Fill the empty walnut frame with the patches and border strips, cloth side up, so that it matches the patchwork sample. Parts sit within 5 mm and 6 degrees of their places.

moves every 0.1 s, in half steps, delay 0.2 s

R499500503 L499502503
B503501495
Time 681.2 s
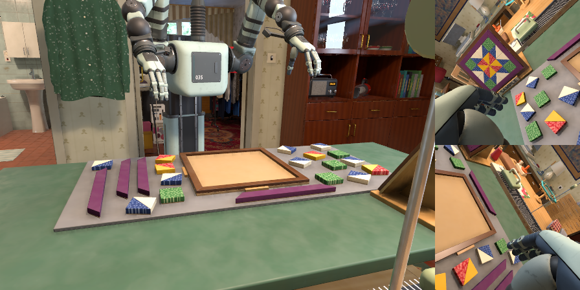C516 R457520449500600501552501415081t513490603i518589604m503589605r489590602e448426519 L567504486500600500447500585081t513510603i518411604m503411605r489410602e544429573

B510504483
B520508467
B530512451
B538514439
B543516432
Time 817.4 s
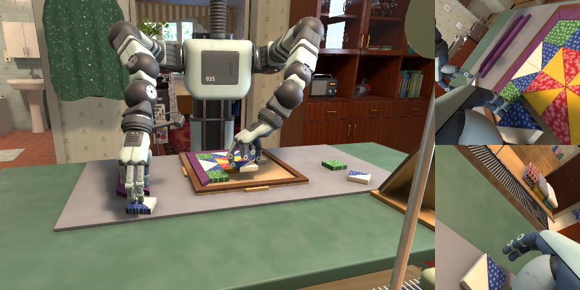C516 R463559381500600500503500400060t513503605i520575605m505575605r492534555e434482464 L519560421500600500596500526045t513489605i520432605m505431605r492464547e568475481

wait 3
R501500504 L502500503
hold
hold
L501502502
hold
R499506503498502501500 L499506503
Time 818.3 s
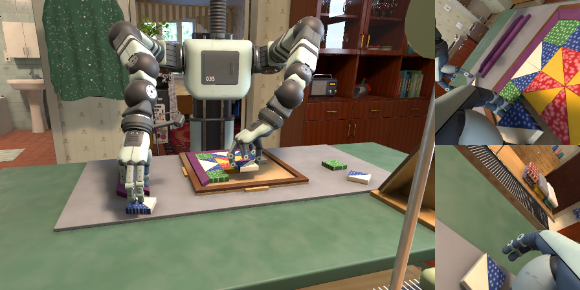C516 R463559381500600500503500400060t513503605i520575605m505575605r492534555e434482464 L519560421500600500596500526045t513489605i520432605m505431605r492464547e568475481

R499516503498506501500 L501512504499502498500
R498528504500508500500 L501520504
R499532503500504500500 L499526503
R499530503 L499526503
R501520502 L499520503
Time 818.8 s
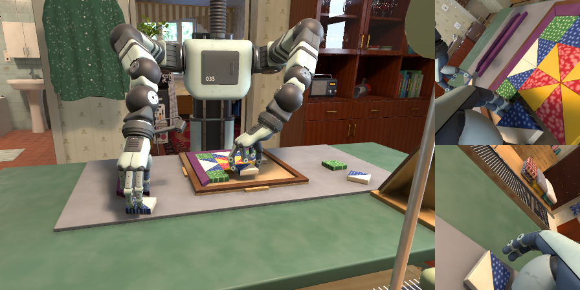C516 R463564381500600500499500400060t513503605i520575605m505575605r492534555e435485463 L519564421500600499597500526045t513489605i520432605m505431605r492464547e567477481

R499510503 L501510502500500500500
R501504504
hold
hold
Lt500482497m500508499
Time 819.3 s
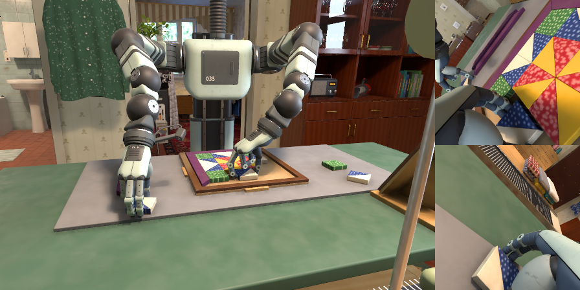C516 R463567381500600500500500400060t513503605i520575605m505575605r492534555e435487463 L519566421500600500597500525045t513489605i520432605m505432605r492464547e567479480

Rt500503500i500496500m500497500 Lt500491499i500505500m500504500
Rt500507500i500493500m500493500 Lt501500500i500501500m500501500
Rt500510500i500490500m500490500 Lt500501500i500499500m500499500
Rt500502500i500499500m500499500
Rt500507500i500497500m500498500r500500499 Lt500501500i500499500m500499500
Rt501514499i500494500m500495499r500500497 Li500499500m500499500
Rt501517497i499491499m500492498 Lt500505500i500495500m500495500
Lt499506500i500494500m500493500r500501504
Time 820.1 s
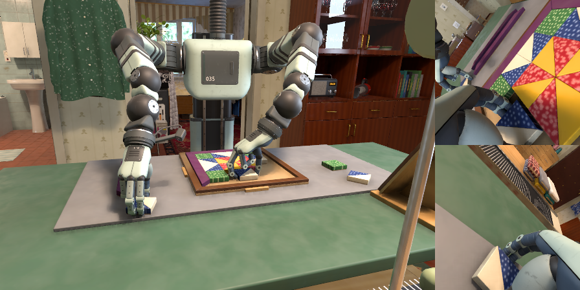C516 R463567381500600500500500400047t513510605i520569605m505570605r492534555e435487463 L519566421500600500597500526049t514491605i520430606m505430605r492464547e567479480

Rt501517497i499489499m500490498r500500498 L499502503t499506500i500496500m500492500
Rr500500498 Lt499503500i500499500m500494500r500501504
R499488503r500500498 L502498503498500511500t500500499m500496500r500501504
R501470502r500500498 L507492503493500529500t500499500r500501504
R501462502 L507488500489500537500m500501500r500501504
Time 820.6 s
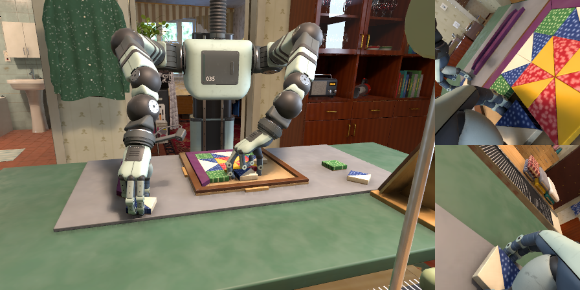C516 R463567381500600500500500400045t513511604i520568605m505568605r492534551e435486463 L519566421500600500597501525061t513498605i520425606m505422605r492465551e568480480

R502472503i499491499m500492499r500501498 L503488498489500534500m500504500
R499484503 L487494499494500523500
R497492502 L468498500
R498494501 L460500501
Rr500501499 L468502503
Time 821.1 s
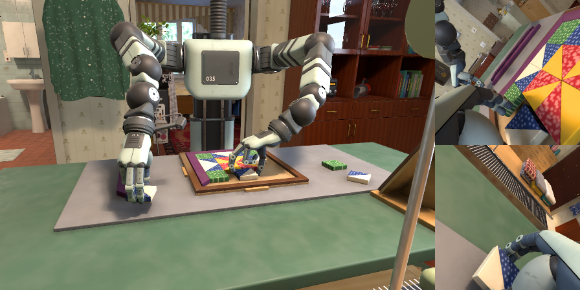C516 R463560381500600500500500400045t513511604i520568605m505568605r492535548e435482463 L517564421474596493593527525060t513497605i520425606m505424605r492466555e577486482

R507498507 L481500504
R518500516500498500500e500502500
R536500528500496500500e500500500 L502500503
R553502542500494500500e507492500 L511498502
R567500549500494500500 L512488504499500496500
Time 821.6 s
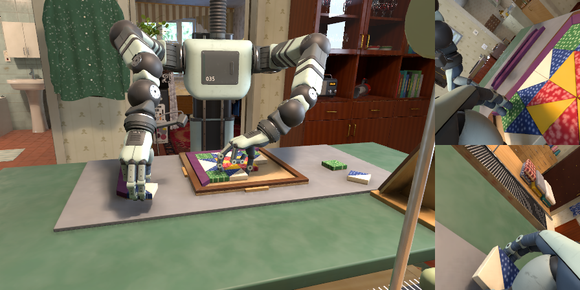C516 R465559383500600500501500400045t513511604i520568605m505568605r492536547e434482464 L511564421474596493593527525060t512498605i520425606m505425605r492466555e574486481

R573500554500494500500 L508478504503500486500
R573500554500492500500 L509478506505498482500
R570502554502492499500 L522488504506494481500
R572500553502492499500 L551498504508486483500
R575500553500492500500 L584502503506478484500
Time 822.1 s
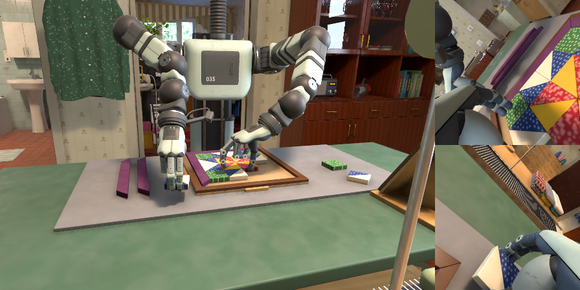C516 R483559396500600500507500400045t513511604i520568605m505568605r492536547e439478464 L515560421483598495595517526059t513497605i520425606m505425605r492466555e573479482

R575500553500492500500 L606500503506472484500
R573500554500494500500e538502499 L612500504506472484500e543476524
R570500554500494500500 L612500504505472487500
R569502552500492500500 L612502504503472493500
R572500553500492500500 L612502504502470499500
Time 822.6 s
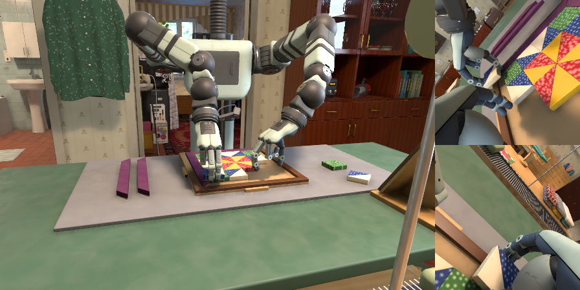C516 R502559410500600500513500401045t513511604i520568605m505568605r492536547e448476464 L539560422498600499588502547059t513497605i520425606m505425605r492466555e583471488

R572500553500492500500 L613500503500470500500
R570502554500492500500 L612500504500472500500
R569502552500492500500 L612502504500472500500
R569502552500492500500 L612502504499472498500
R570502554502494499500 L612500504499470498500
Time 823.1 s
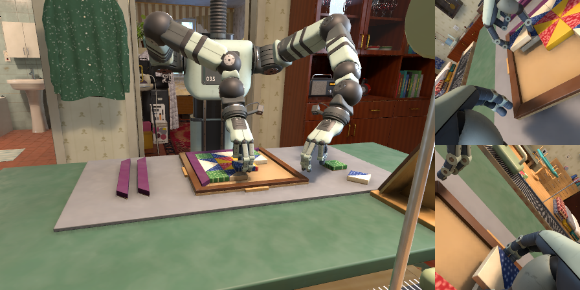C516 R521559423500600500521500402045t513511604i520568605m505568605r492536547e462476465 L569560422500600500573500569059t513497605i520425606m505425605r492466555e596471496

R562502548502494499500 L594500503500474500500
R543502534 L569502502500482500500
R521502520500498500500e518508505 L537502501502490499500
R506502508499498498500
hold
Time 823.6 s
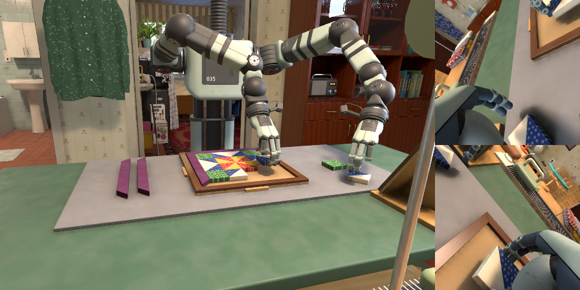C516 R536560434500600500525500403045t513511604i520568605m505568605r492536547e474477469 L593560422499600500557501582059t513497605i520425606m505425605r492466555e603473501

L497500502
hold
hold
hold
R496500501 L496500501
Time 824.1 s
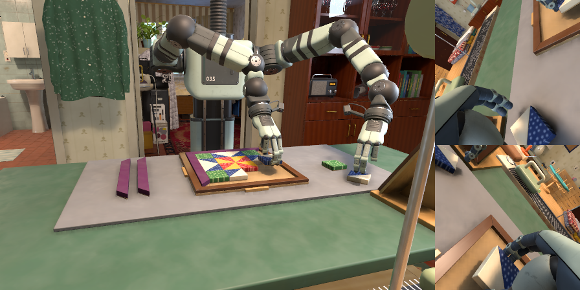C516 R536560435500600500526500404045t513511604i520568605m505568605r492536547e473477468 L594560422500600500556500583059t513497605i520425606m505425605r492466555e603473501

hold
hold
hold
R494510502498500501500 L495510503497500499500
R491520504498498501500 L495522503
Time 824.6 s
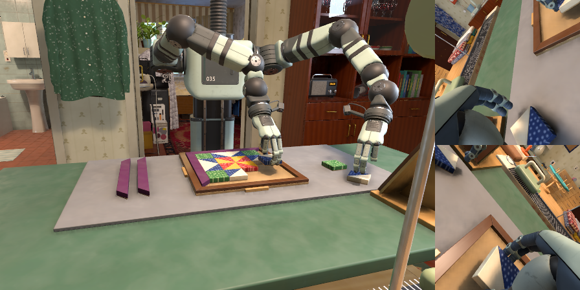C516 R536560434500600500526500404045t513511604i520568605m505568605r492536547e473477468 L594560422500600500556500583059t513497605i520425606m505425605r492466555e603473501

R493526505 L497530502
R497526502 L497530502
R498522501 L497524502500502500500
R497516502 L497516502
L498506501
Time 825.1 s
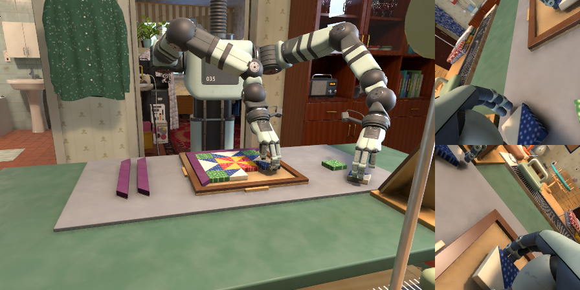C516 R535565435500600499527500404045t513511604i520568605m505568605r492536547e473480468 L593566423500600500556500583059t513497605i520425606m505425605r492466555e603477500

hold
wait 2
Rt500509499i500495499m500496499 Lt500498500i500502500m500504500
Rt500501500i500500501m500499500 Lt500495500i500506500m500507500
Rt500499500i500501500m500501500 Lt500491500i500509500m500510500
Lt500490500i500510500m500505500
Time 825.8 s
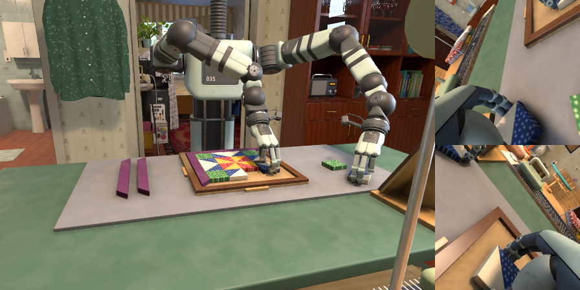C516 R535566435500600499527499404046t513510604i520568605m505569605r492536547e473481468 L594567422500600500557500582057t513496605i520426606m505427605r492466555e603478499

Rt500499500i500501500m500501500 Lt500501500i500504500
Rt500499500i500501500m500501500 Lt500498500i500501500m500502500
Rt500495500i500505500m500505500 Lt501491499i500503499m500505499r500500498
Rt500495500i500505500m500507500r500499504 Lt501483498i499506499m500507498
Rm500508500r500498505 Lt501482498i499507499m500508498r500500497
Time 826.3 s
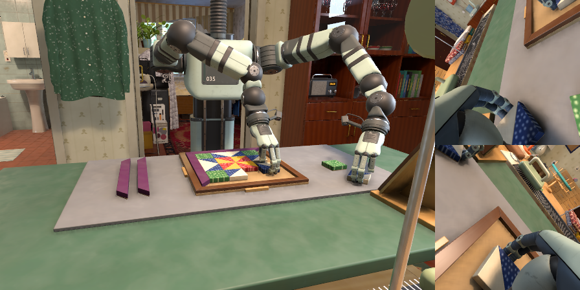C516 R535566435500600499527499404050t513508604i520571606m506570605r492536547e473481468 L594567422500600500557500582048t513493605i520432606m505432605r492466555e603478499

Rm500506500r500498506 Lt501482497i499510499m500510498
R500498500508500502500r500499504 L497490502r500500498
R502490496523500506500r500500503 L497470502r500500498
R502486499529500507500 L494462502r500500498
R501488504526498506500m500498500 L488472503500502500500e501486504
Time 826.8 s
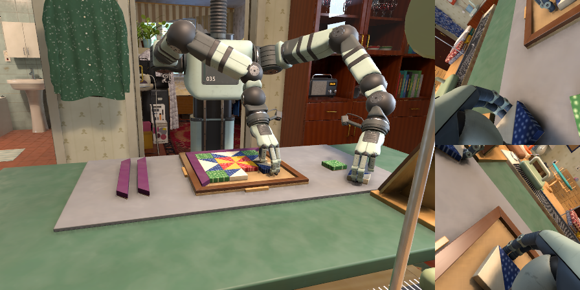C516 R535566435498600504527504404061t513503604i520575606m505578605r492534554e474480468 L593566423500600500557500582045t513491604i520433605m505433605r492466552e603476500

R494494516518498505500m500497500r500500501 L476484504500508500500r500500498e496490501
R487498531508500502500 L463490503500512500500e491494494
R482500534m500498500 L453494503502514499500
R482500527 L451496502502516499500r500499498
R490500517 L451498502500516500500
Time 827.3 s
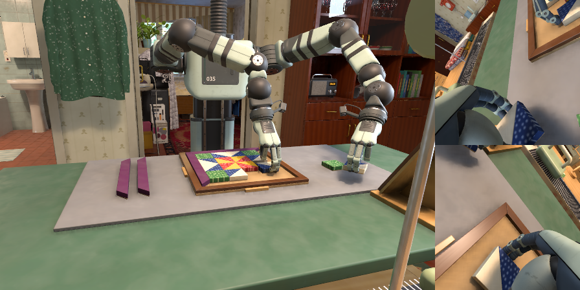C516 R534563439494598520527521406060t513503604i520575606m505576605r492534555e473479468 L588560423500600500561500579045t513491604i520433605m505433605r492466549e601472500

R494502509 L452502504500516500500
R498502501 L452502504500514500500
R503498493i500498499 L452500504500514500500r499499499
R503490491497500499500 L450500505500516500500
R498478494489500498500i500499500 L452500504500516500500
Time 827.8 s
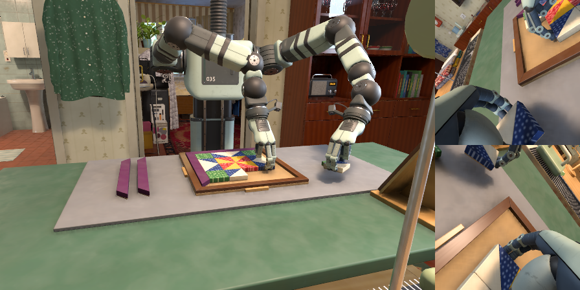C516 R533563441494598520527521406060t513503604i520576606m505576605r492534556e472478468 L576560423500600500572500570045t513491604i520433605m505433605r492465547e597471497

R487476499485494496500 L451500502500514500500
R469486497486486493500 L452500504498514501500
R441496492487470492500e410492479 L452500504498516501500
R409502484487452492500e364494479 L453500503500516500500
R388502482487442492500e336498491 L450500501500514500500
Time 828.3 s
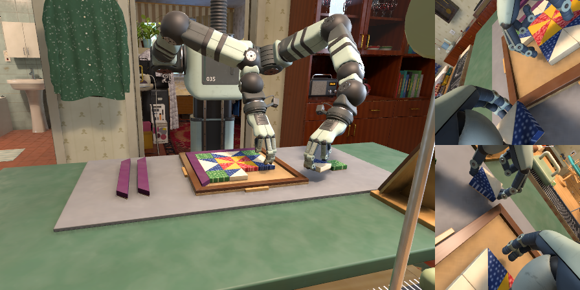C516 R529559439497599510534511407059t513503604i520575605m505575605r492534556e462474466 L563560424500600500581500559045t513491604i520433605m505433605r491464546e592471493

R381500482488440493500i500501500e331504508 L451500502500514500500
R382498483489438495500e343510525 L453500505500514500500
R386500481493436497500e367512535 L455500504500516500500
R386502481497436499500e395512538 L455502504500516500500
R384500480500436500500e418510536 L453500503500514500500
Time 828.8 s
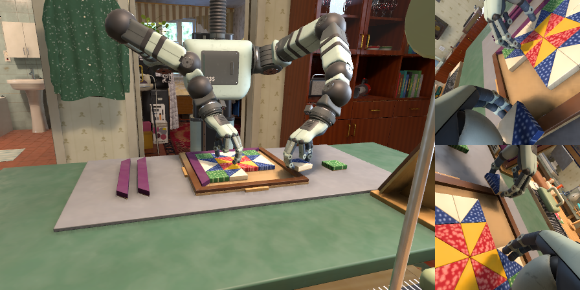C516 R501559434500600500577500437059t513503604i520575605m505575605r492534556e421475469 L551560424500600500588500547045t513491604i520433605m505433605r491464546e586471490

R384500480501436502500 L455500504500514500500
R386502481499436503500 L455502504500514500500
R388502482498436501500 L455502504500514500500
R389502483500438500500 L453502503498516501500
R405500485501446502500 L461502503498514501500
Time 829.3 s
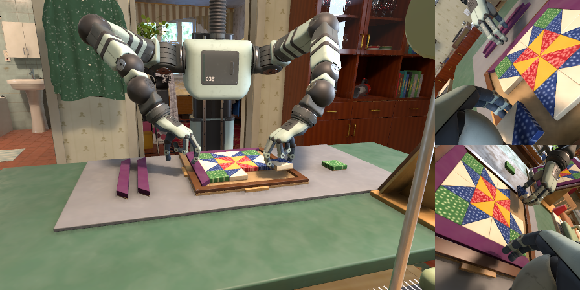C516 R471559428500600500599500490059t513503604i520575605m505575605r492534556e407476476 L538560424500600500594500535045t513491604i520433605m505433605r491464546e579472486

R431498491501460502500 L473502504500510500500
R462498497499476503500 L485500503
R486500500498490501500 Lt500482498
hold
hold
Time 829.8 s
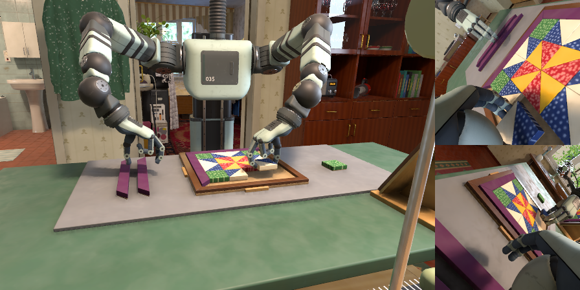C516 R452558424500600500597500526059t513503604i520575605m505575605r492534556e410475474 L531560424500600500596500526045t513491604i520433605m505433605r491464546e575472484

hold
hold
hold
R505502504 L504500502
hold
hold
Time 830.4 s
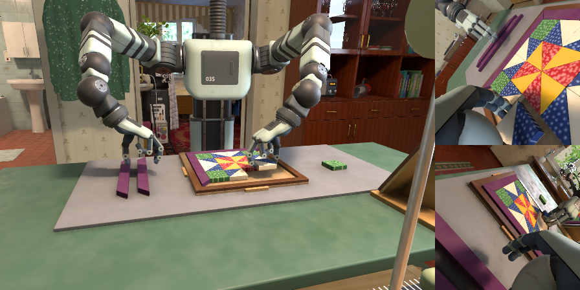C516 R452559424500600500597500526059t513503604i520575605m505575605r492534556e410475474 L531560424500600500596500527045t512491604i520434605m505434605r491464546e575472484

hold
L501510504
L499520506
L499526506500502500500
L499528503
L501522502
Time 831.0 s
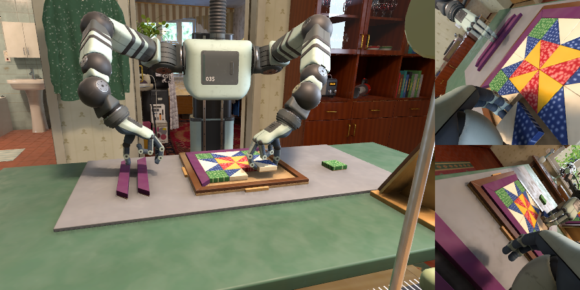C516 R452559425500600500597500526059t513503604i520575605m505575605r492534556e410475474 L531562425500600500596500526045t512491604i520434605m505434605r491464546e575474484

L501514502
L501508502
hold
hold
hold
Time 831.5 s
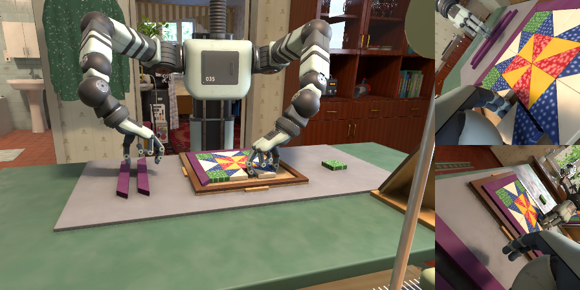C516 R452559425500600500597500526059t513503604i520575605m505575605r492534556e410475474 L531566425500600500597500526045t512491604i520434605m505434605r491464546e575477483

Lt501490499i500504499m500505499
Lt500499500i500499500m500500501
Lt500501500m500499500
Li500499500
Lt500501500i500499500m500499500
Li500499500m500499500
Lt500505500i500495500m500494500
Lt500505500i500493500m500491500r500501504
Lt500503500m500490500r501502506
Lm500492500r501502506
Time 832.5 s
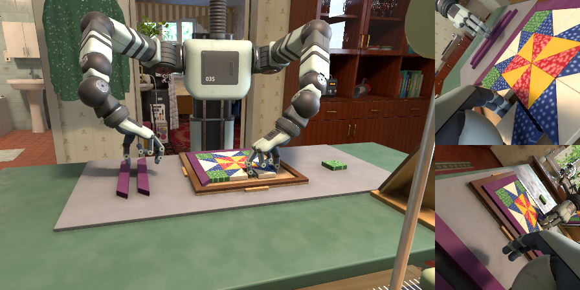C516 R452559425500600500597500526059t513503604i520575605m505575605r492534556e411475474 L531566425500600500597500526056t512497605i520428605m505429605r491464547e575477483

L502498503497500509500t500499500m500494500r500501505
L506490501490500528500
L507488500489500537500m500501500r500500502
L507490500492500534500m500504500
L492494498494500523500r500500501
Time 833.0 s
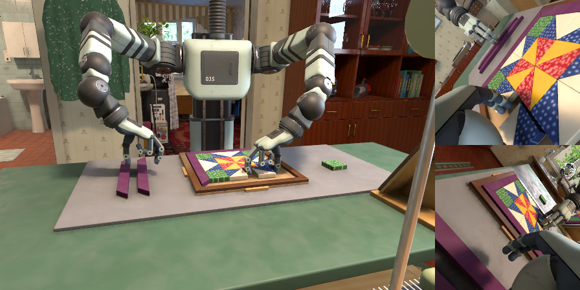C516 R452559425500600500597500526059t513503604i520575605m505575605r492534556e410475474 L531565424484599495595517525062t512497604i520425605m506420605r491466554e582481485

L469498497m500503500
L457500498e486512490
L465502502
L479502505
hold
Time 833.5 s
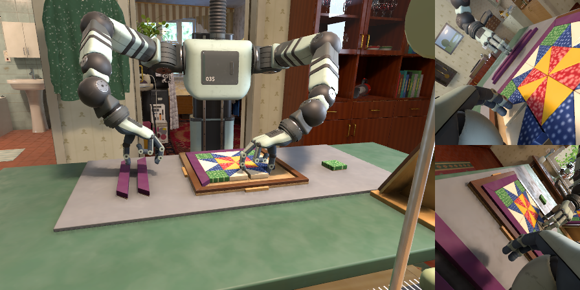C516 R452559425500600500597500526059t513503604i520575605m505575605r492534556e410475474 L524564423474596493593527525060t512497604i520425605m505425605r491466555e583485484

L502500503
L511498502t501497500
L512488504501500497500
L508478504504500488500t501499500
L507478507505500482500
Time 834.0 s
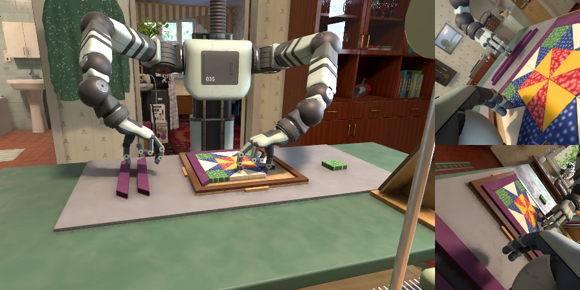C516 R452559424500600500597500526059t513503604i520575605m505575605r492534556e410475474 L525563424475597493593526525059t512496604i520425605m505425605r491466555e583484485

L520488511504498481500
L547498519505498482500
L577500527505498482500
L596500534505498482500
L600502536506498484500
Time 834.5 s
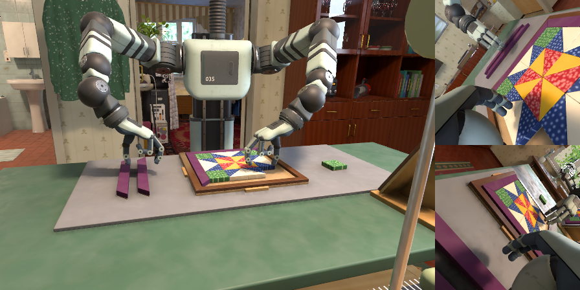C516 R452559424500600500597500526059t513503604i520575605m505575605r492534556e410475474 L535560427491600497596509527059t513496604i520425605m505425605r491466555e583473487

L600502536504498488500
L600502536503498493500
L601502538
L602502537500498500500
L602502537
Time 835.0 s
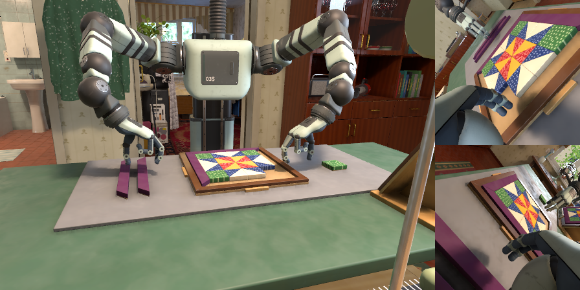C516 R452559425500600500597500526059t513503604i520575605m505575605r492534556e410475474 L561560437500600500596500529059t513496604i520425605m505425605r491466555e594467496

L601502538500498500500
L586500531
L562500523502498499500
L535502512
L513502505
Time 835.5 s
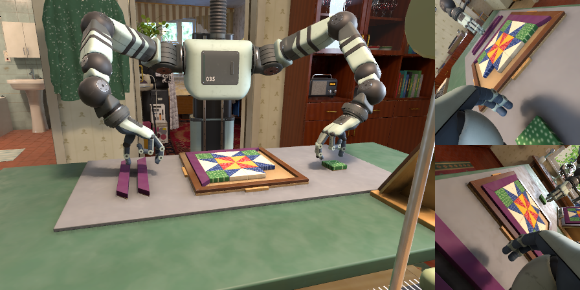C516 R452559425500600500597500526059t513503604i520575605m505575605r492534556e410475474 L585560445500600500595500530059t513496604i520425605m505425605r491466555e603467505

hold
L499500503
hold
L499506503
L497518502497498499500
L495528503e505516497
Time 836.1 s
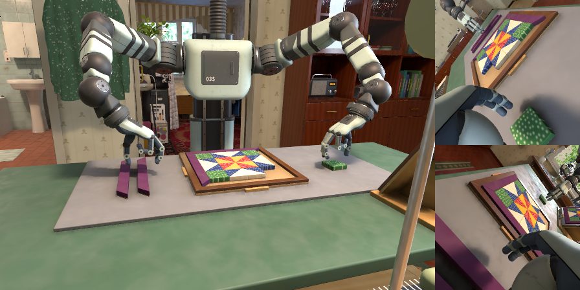C516 R452559425500600500597500526059t513503604i520575605m505575605r492534556e411475474 L587560446500600500595500531059t513496604i520425605m505425605r491466555e604468505

L497532502e505524494
L499530503
L498520501
L498510501
hold
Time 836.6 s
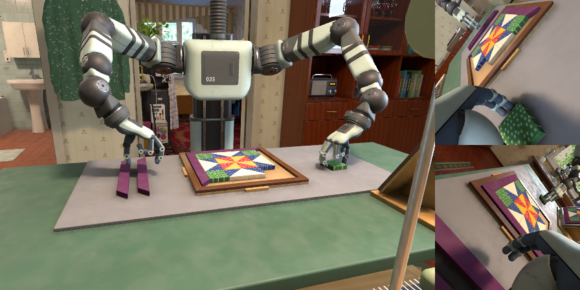C516 R452559424500600500597500526059t513503604i520575605m505575605r492534556e411475474 L586567445500600499595500532059t513496604i520425605m505425605r491466555e605472504

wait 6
Lt500496500i500504500m500504500
Lt500492500i500508500m500507500
Lt500489500i500510500m500510500
Lt500495500i500505500m500505500
Lt500499500i500501500m499500500
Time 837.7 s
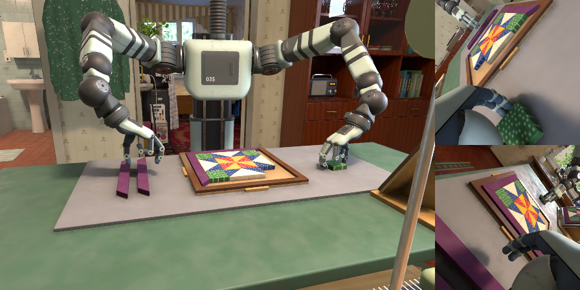C516 R452559425500600500597500526059t513503604i520575605m505575605r492534556e411475474 L586567445500600499595500531049t513491604i520430605m505430605r491466555e605472504

Lt500492500i500503500m500502500r500500499
Lt501485499i499506500m500505499r500500497
Lt501481497i499508499m500508498
L499490503i499509499
L499472503t501482497i499510499m500509498r500500498
L489464498r500500498
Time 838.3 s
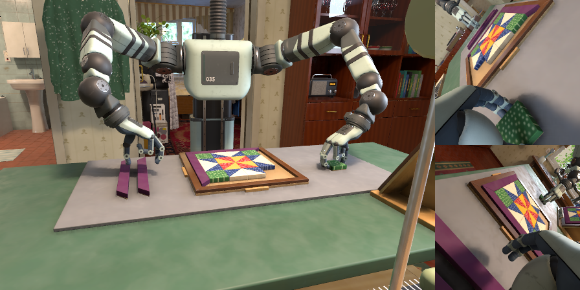C516 R452559424500600500597500526059t513503604i520575605m505575605r492534556e411475474 L586566446500600499595500531045t513489605i520431605m505431605r491466553e605472504

L472472490r500500498
L442484479500502500500r500500498
L411492466
L391496458503504501500r500499498
L386498457501504502500
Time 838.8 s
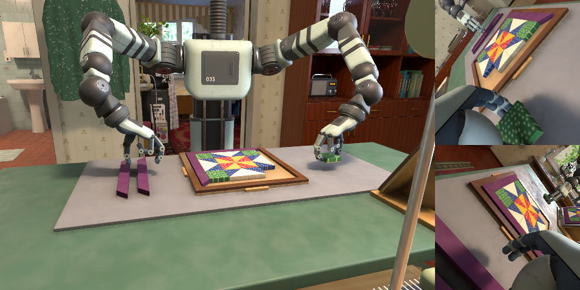C516 R452559425500600500597500526059t513503604i520575605m505575605r492534556e411475474 L575560441500600499595500531045t513489605i520432605m505431605r491466550e600467501

L386498457500504500500
L386500457500504500500r500499499
L402500463498504501500
L430502475
L460500488
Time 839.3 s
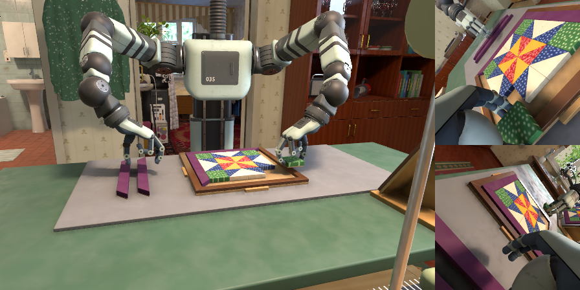C516 R452559424500600500597500526059t513503604i520575605m505575605r492534556e411475474 L546560429500600501596500527045t513489605i520432605m505431605r491465548e584470489

L485500496
hold
hold
hold
hold
hold
